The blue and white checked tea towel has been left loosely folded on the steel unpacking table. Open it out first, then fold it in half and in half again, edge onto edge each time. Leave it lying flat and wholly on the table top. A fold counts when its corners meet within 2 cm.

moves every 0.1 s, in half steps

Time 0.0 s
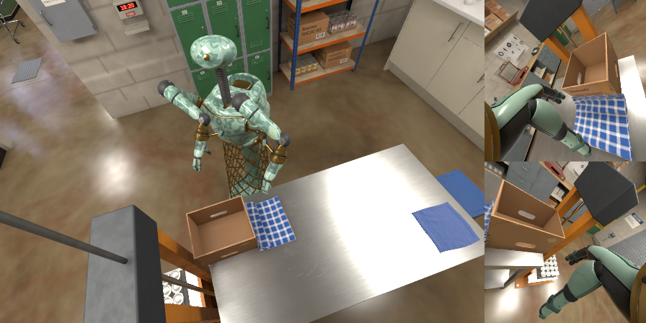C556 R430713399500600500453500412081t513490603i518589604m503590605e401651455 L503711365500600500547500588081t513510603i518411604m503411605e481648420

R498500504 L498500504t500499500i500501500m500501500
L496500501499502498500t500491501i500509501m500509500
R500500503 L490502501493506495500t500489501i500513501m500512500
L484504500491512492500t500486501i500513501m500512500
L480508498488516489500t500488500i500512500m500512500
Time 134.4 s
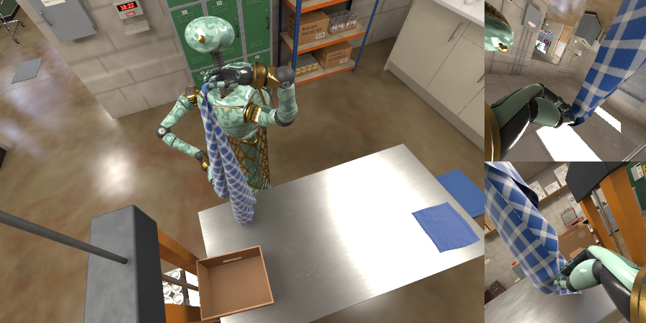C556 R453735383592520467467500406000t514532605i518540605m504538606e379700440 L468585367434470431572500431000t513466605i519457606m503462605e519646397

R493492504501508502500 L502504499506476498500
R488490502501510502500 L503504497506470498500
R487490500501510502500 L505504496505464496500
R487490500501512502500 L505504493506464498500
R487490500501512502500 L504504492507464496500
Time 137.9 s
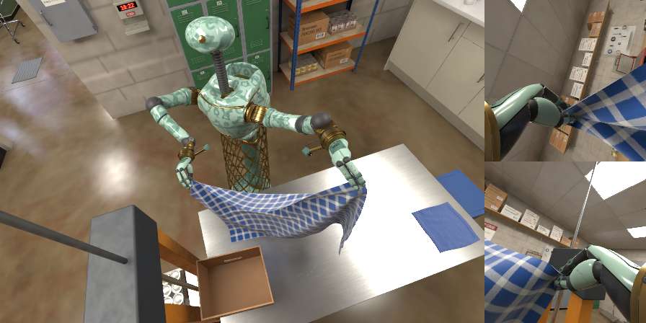C556 R427684352524551418465425443000t513532605i518540605m504538606e388657438 L554627314546545423521578559000t514465605i519456606m503462605e538663399

R505430446488502533500 L575570487486496530500
R508430447487502531500 L569574489486498530500
R507434450487502529500 L560570494487498529500
R508440454489502527500 L551564496491498526500
R509448461489502525500 L543556498492498522500
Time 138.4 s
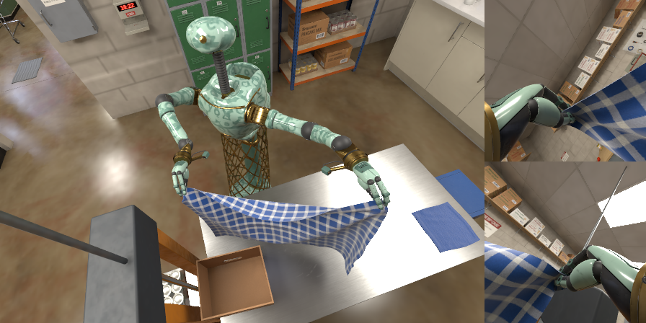C556 R429666336508548413488413451000t513532605i518540605m504538606e401652435 L572646309535547419497587549000t514465605i519456606m503462605e545675402

R509456467491500520500 L535550502493498519500
R507466474493500516500 L528540503493498516500
R505474481495502512500 L521532503493498514500
R503480487496502508500 L514524504495500509500
R501486494497500505500 L507516505497500505500
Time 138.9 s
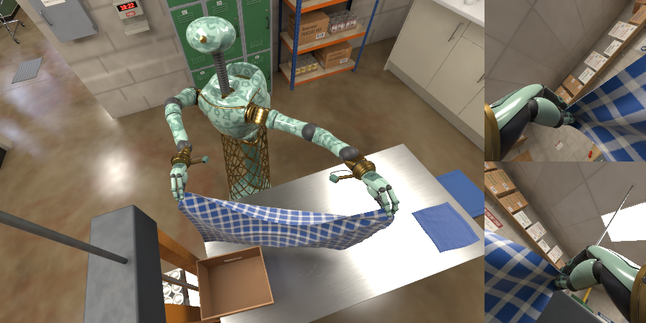C556 R431657329502545411499410455000t513532605i518540605m504538606e410654431 L580656308530546417485589544000t514465605i519456606m503462605e546678403

R498494501
R498500507498500501500 L495502509
hold
hold
hold
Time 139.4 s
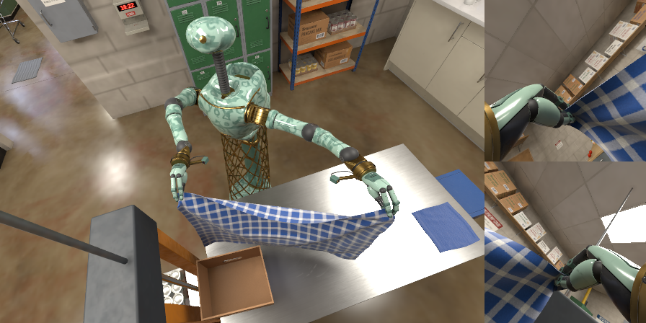C556 R431657328501544410500410456000t513532605i518540605m504538606e410654431 L580656308530546417485589544000t514465605i519456606m503462605e546679403

hold
hold
R498502510
R496502511
hold
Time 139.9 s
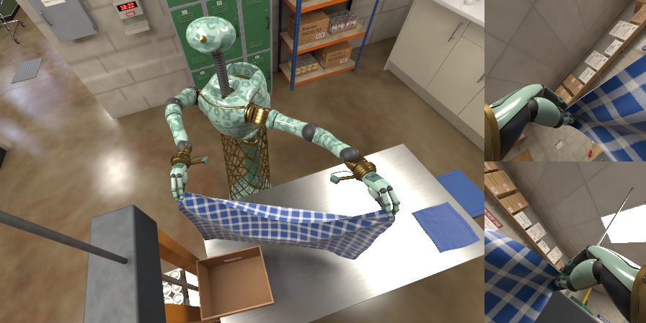C556 R431657329502544410500410456000t513532605i518540605m504538606e410654431 L580656308530546417485589544000t514465605i519456606m503462605e546679403

hold
hold
hold
hold
hold
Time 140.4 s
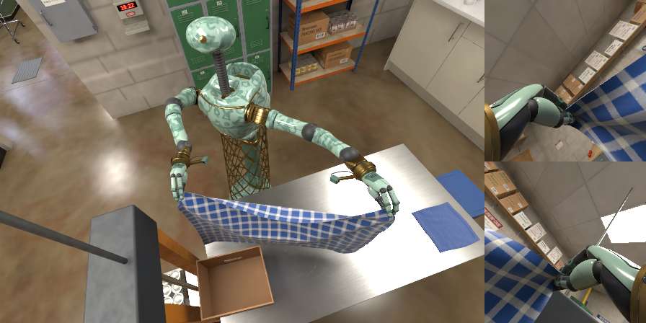C556 R431657329501544410500410456000t513532605i518540605m504538606e410654431 L580656308530546417485589544000t514465605i519456606m503462605e546679403

hold
hold
hold
hold
hold
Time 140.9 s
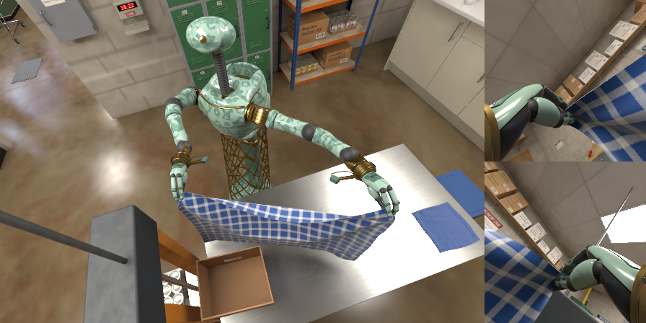C556 R431657329501544410500410456000t513532605i518540605m504538606e410654431 L580656308530546417485589544000t514465605i519456606m503462605e546679403

hold
hold
hold
hold
hold
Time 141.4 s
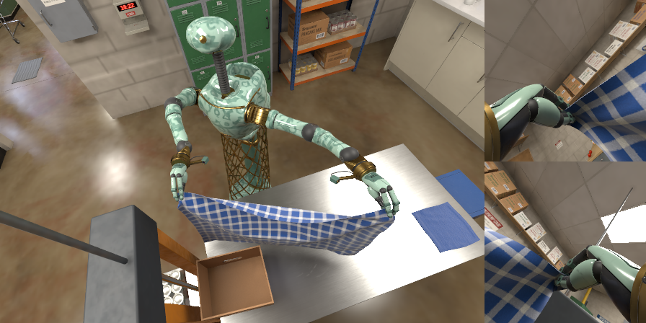C556 R431657329501544410500410456000t513532605i518540605m504538606e410654431 L580656308530546417485589544000t514465605i519456606m503462605e546679403

hold
hold
hold
hold
hold
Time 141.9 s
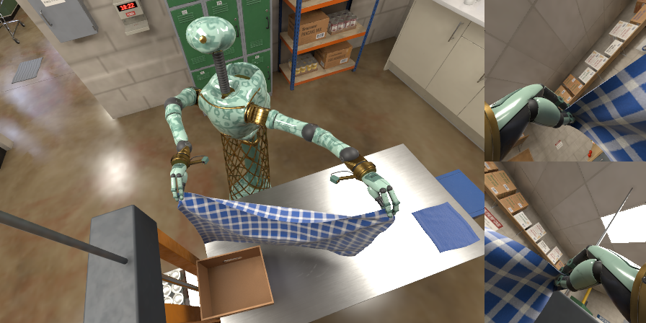C556 R431657329501544410500410456000t513532605i518540605m504538606e410654431 L580656308530546417485589544000t514465605i519456606m503462605e546679403

hold
hold
hold
hold
R492500509 L498500507
R486500509 L502500506
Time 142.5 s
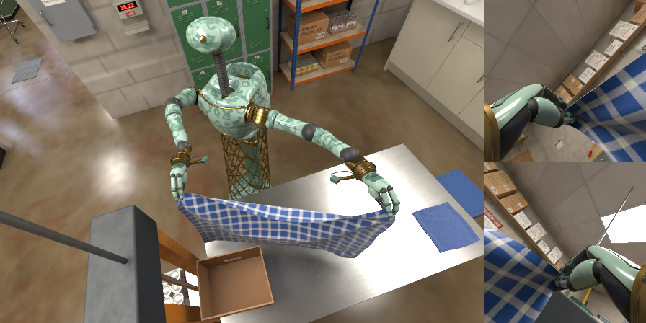C556 R431657329501544410500410456000t513532605i518540605m504538606e410654431 L580656308530546417485589544000t514465605i519456606m503462605e546678403

hold
hold
hold
hold
hold
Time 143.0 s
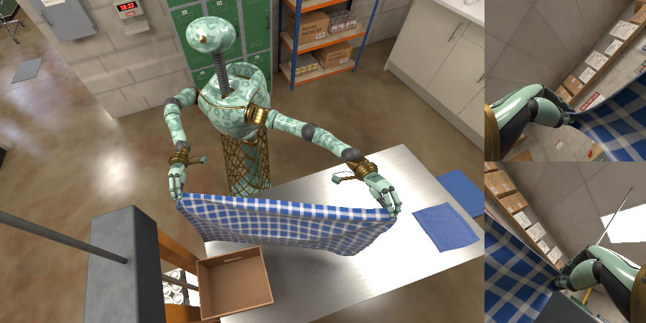C556 R429657329501544410500410456000t513532605i518540605m504538606e409654431 L581656308530546417485589544000t514465605i519456606m503462605e546678402

hold
hold
hold
hold
hold
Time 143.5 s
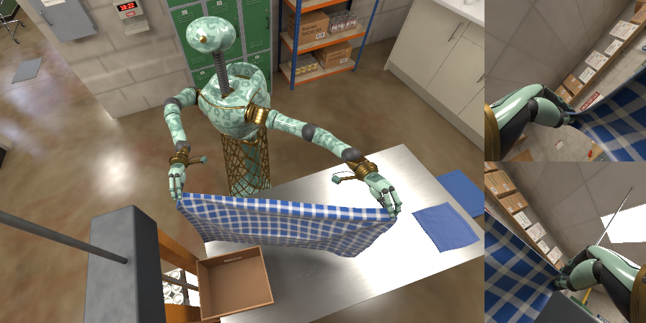C556 R429657329501544410500410456000t513532605i518540605m504538606e409654431 L581656308530546417485589544000t514465605i519456606m503462605e546678402

hold
hold
hold
hold
R498520517 L494520518501504502500
R501542526e483512496 L496542529503508503500
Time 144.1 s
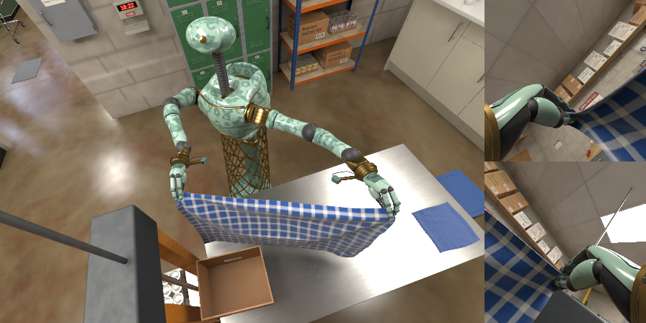C556 R429659329501544410500410456000t513532605i518540605m504538606e408654432 L581658308529547417485588544000t514465605i519456606m503462605e547679403

R502556537501500502500e477512498 L498556541503514503500
R504564549501498502500 L501566551505520503500
R506566563504496502500 L505570566505524503500
R506568573506494501500 L504566577504526505500
R507564580508490501500 L504562583505524506500
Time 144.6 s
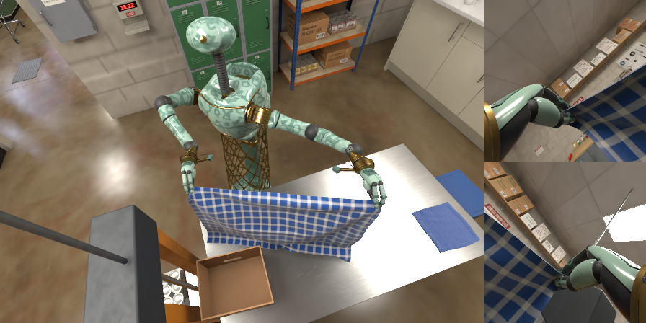C556 R432678345504546411503411454000t513532605i518540605m504538606e399654434 L583678324510551415491586550000t514465605i519456606m503462605e552694416

R505562581511488501500 L504560586507522505500
R505562581511488501500 L505558584507520505500
R507562580514486501500 L507558583507516505500
R507564577515486503500 L508562579509510505500
R507566575514484504500 L509566576514506504500
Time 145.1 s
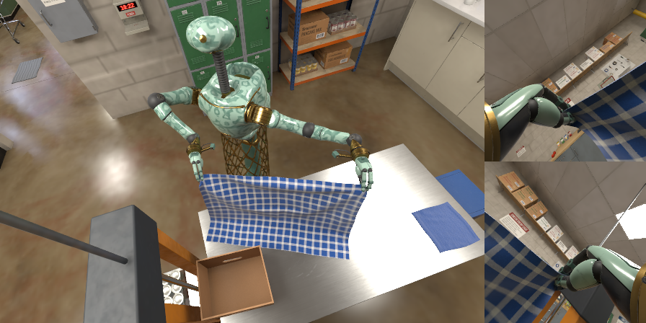C556 R435695367514556419510417445000t513533605i518540605m504538606e391653439 L586695346496557418495582558000t514465605i519456606m503462605e552707429

R506570573515484506500e477522498 L507568575514502504500
R506572573517484504500 L506568573514500504500
R505572571517484504500 L507570575515498503500
R505572571515482506500 L507570575515498503500
R508574572515482506500 L508570572515498503500
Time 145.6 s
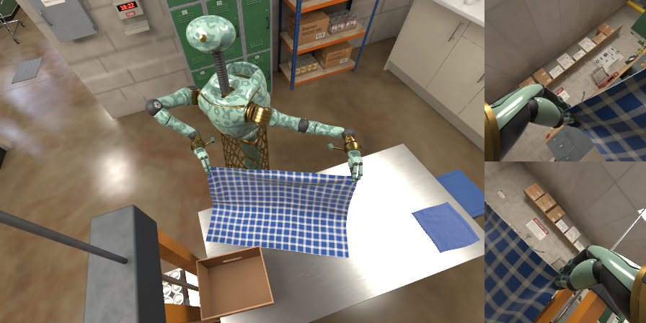C556 R437715387524567430523426437000t513533605i518540605m504539606e385661438 L588715367495568426492573568000t513465605i519456606m503462605e548714443

R508574572518484506500 L509566570515498503500e478532502
R506572570518482506500 L509566570517496502500e468552459
R507572567516482507500 L508572569519494505500e471546446
R507574567516482510500 L507576567522492508500e478526458
R507574567516482510500 L507574567524490506500e487514472
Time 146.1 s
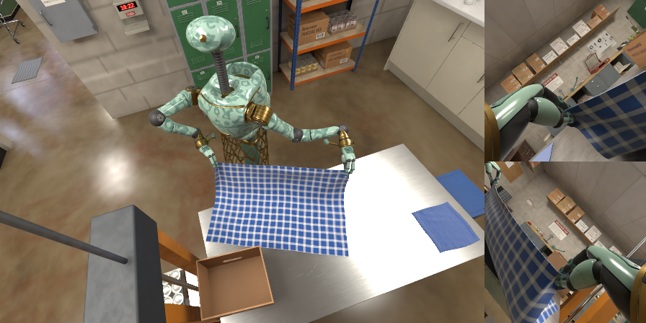C556 R440736406529579446539438431000t513533605i518540605m504539606e384673434 L591736386496579439485560578000t513465605i519456606m503462605e540725437

R507566562515484508500 L506564563522490505500e492508484
R506558555514484507500 L506556555519492505500e498502491
R504548546511486507500 L506546545517494502500e502498496
R502540537509490505500 L504536536514494501500e502498499
R502530527508494504500 L502528527510496502500e501498502
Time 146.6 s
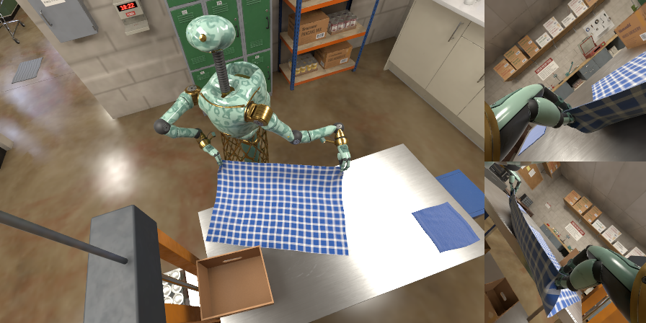C556 R442750419530585458550448431000t513533605i518540605m504539606e385684432 L592749398497587451478548585000t513465605i519456606m503462605e538726435

R500520518505496503500 L501520520507498502500e504498502
R499510511503496503500 L502510512506498501500
R499502506501498502500
L498498504
hold
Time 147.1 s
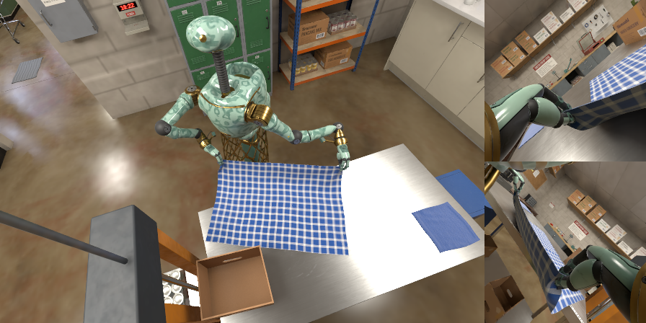C556 R442752421530587460552450431000t513533605i518540605m504539606e386686432 L593752400497588453477545586000t513465605i519456606m503462605e539726435

hold
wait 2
R498500501 L500498500
R499500498
hold
R498500501
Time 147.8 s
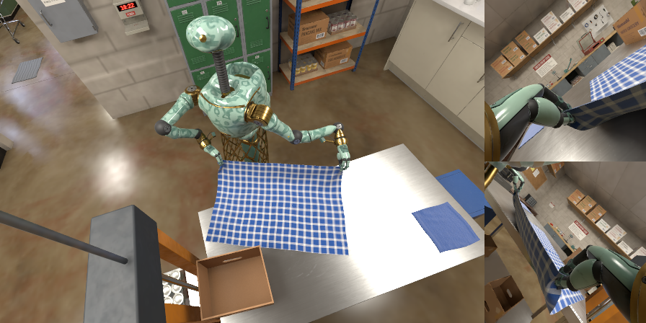C556 R442752420530587460552450431000t513533605i518540605m504539606e386686431 L593751400497588453477545586000t513465605i519456606m503462605e539726435

hold
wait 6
R498504504 L498504501
R498516504e500516500 L498516501e502514499
R500532503e500532500 L498530504e502532499
R498542501e502542499 L498540504e502540499
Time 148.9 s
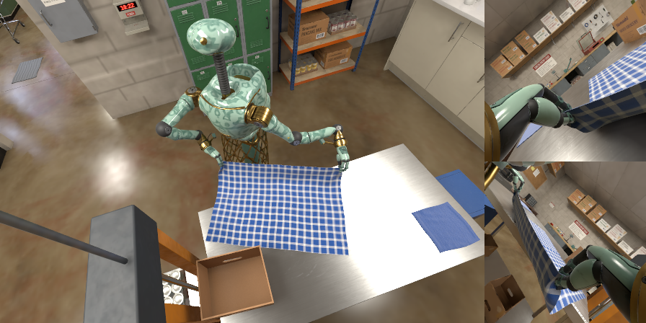C556 R442756420530587460552450431000t513533605i518540605m504539606e386690432 L593755400497588453477545586000t513465605i519456606m503462605e539730435

R498544501e502544499 L498544501e503540500
R500540503e502540499 L498540501e503538500
R498526504e502528499 L500526503e502530499
R498510504
hold
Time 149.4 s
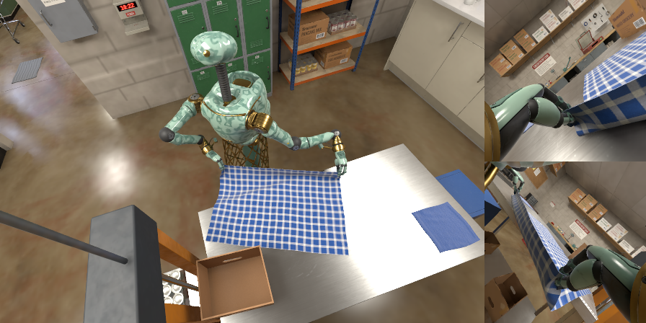C556 R442764420530587460552450431000t513533605i518540605m504539606e386698432 L593764400497588453477545586000t513465605i519456606m503462605e539738435

hold
hold
hold
hold
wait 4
R500506513502500499500 L500504513
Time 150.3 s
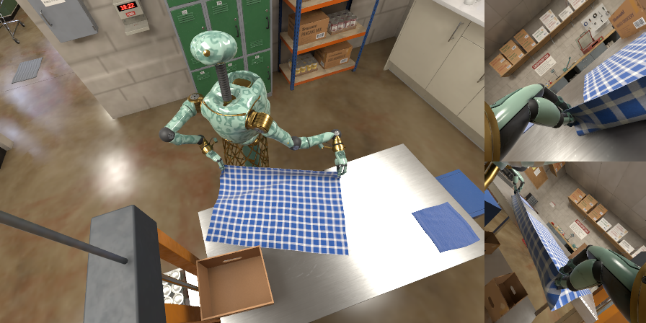C556 R442764420530587460552450430000t513533605i518540605m504539606e386698432 L593764400497588453477545586000t513465605i519456606m503462605e539738435

R501510523505500496500 L502510524499498498500
R503514534506500492500 L504516533
R503520541508500491500 L505518540500498500500e509492514
R505522543509500492500 L506520542500496500500e512488514
R505520540508500494500 L506520539e511486519
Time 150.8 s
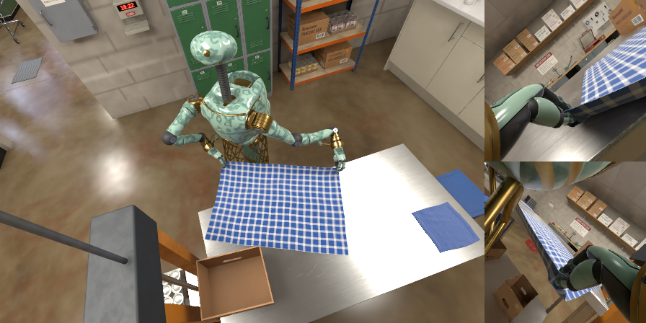C556 R443769430536587466548452427000t513533605i519540605m504539606e385707433 L595769409499588452475546585000t513465605i519456606m503462605e540737439

R503518534506500495500 L505518535e511484519
R502514527506500495500 L503514529502498499500e510486518
R501510520505500496500 L502510522e507488515
R500508516503498497500 L502508514
R501504510
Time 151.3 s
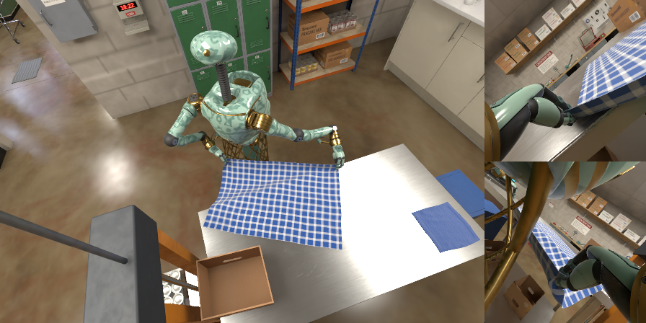C556 R444772436539587470547453425000t513533605i519540605m504539606e384713436 L596772415500588453475546585000t513465605i519456606m503462605e542733444

R498502504502500499500
R498500501 L498498501
hold
hold
hold
Re474506525
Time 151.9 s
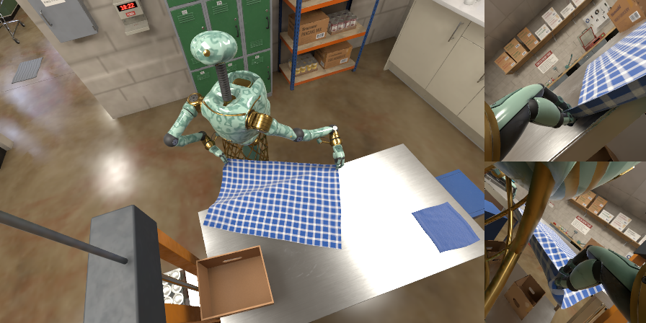C556 R445772436539587470547453425000t513533605i519540605m504539606e384713436 L596772415500588453475545585000t513465605i519456606m503462605e543733444

Re449510551
Re446512560
Re453514565
Re458516569
Re467518569 L498500501
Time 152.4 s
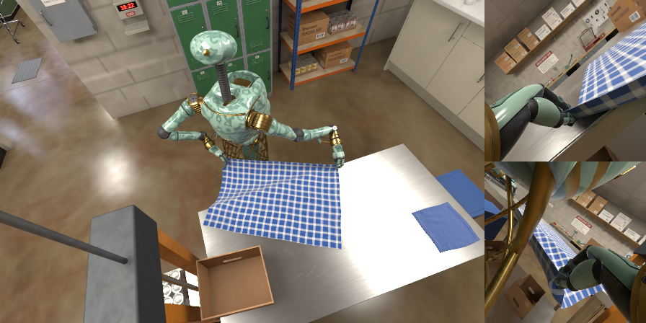C556 R444772436539587470547454425000t513533605i519540605m504539606e371717452 L596772415500588453475546585000t513465605i519456606m503462605e543733444

Re475518570
Re482518569
Re488518567
Re493518563
Re499516558
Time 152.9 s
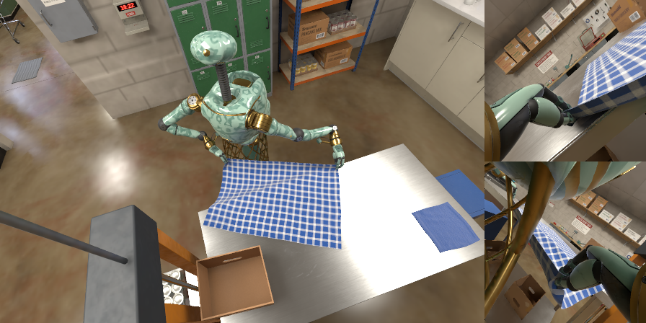C556 R444772436539587470547454425000t513533605i519540605m504539606e366721471 L596772415500588453475546585000t513465605i519456606m503462605e543733444

Re502516553
Re504514549
Re509514545
Re509512542
R496496495e506508526 L496494495
